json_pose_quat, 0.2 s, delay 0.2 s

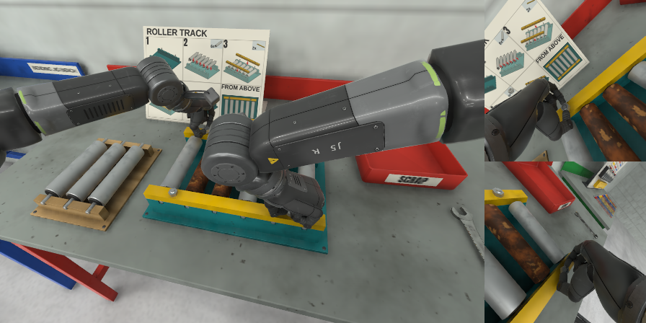R 411 -14 72, 0 0 -100, 30 -95 0, 5, tips 18 32 107, 18 59 109, 7 45 63, -10 42 57, -22 42 52. L 640 236 68, 0 -1 -100, -99 15 0, 4, tips 17 -33 106, 18 -60 108, 7 -45 64, -10 -42 57, -22 -41 52. Base. Camera 162 20 459, 69 16 -71, 20 -98 -3
{"right": {"position": [0.411, -0.014, 0.072], "rotation": [0.000, 0.988, 0.152, -0.001], "gripper": 0.005, "thumb": [0.018, 0.032, 0.107], "index": [0.018, 0.059, 0.109], "middle": [0.007, 0.045, 0.063], "ring": [-0.010, 0.042, 0.057], "little": [-0.022, 0.042, 0.052]}, "left": {"position": [0.640, 0.236, 0.068], "rotation": [0.004, 0.651, -0.759, 0.001], "gripper": 0.004, "thumb": [0.017, -0.033, 0.106], "index": [0.018, -0.060, 0.108], "middle": [0.007, -0.045, 0.064], "ring": [-0.010, -0.042, 0.057], "little": [-0.022, -0.041, 0.052]}, "base": [0.000, 0.000, 0.000]}

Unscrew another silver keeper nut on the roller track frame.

{"right": {"position": [0.410, -0.017, 0.073], "rotation": [-0.002, 0.905, 0.424, -0.001], "gripper": 0.000, "thumb": [0.018, 0.038, 0.104], "index": [0.019, 0.052, 0.105], "ring": [-0.010, 0.044, 0.056], "little": [-0.021, 0.042, 0.051]}, "left": {"position": [0.638, 0.235, 0.068], "rotation": [0.003, 0.784, -0.621, -0.001], "gripper": 0.000, "thumb": [0.018, -0.039, 0.104], "index": [0.019, -0.055, 0.105], "middle": [0.007, -0.044, 0.064], "ring": [-0.010, -0.042, 0.056], "little": [-0.021, -0.041, 0.052]}}
